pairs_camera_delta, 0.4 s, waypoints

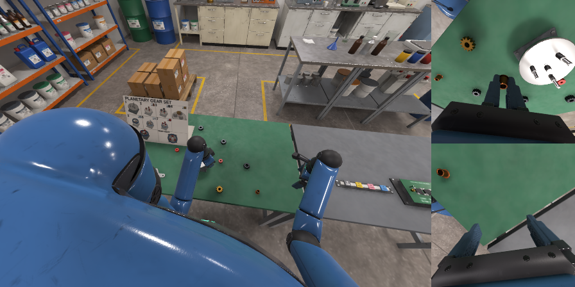R 424 176 734, -2 52 86, 55 -71 44, 94. L -31 106 772, 20 45 87, -59 -65 48, 17. Base. Camera 818, 0 -59 -81

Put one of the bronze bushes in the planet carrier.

R: position x=+0 y=-1 z=+0 rotation rx=+0.0 ry=+0.0 rz=-0.2 | L: position x=-54 y=-68 z=+47 rotation rx=+1.8 ry=-14.6 rz=-20.9 grip=-4 | base forward=+0 left=+0 turn_left=+0.0
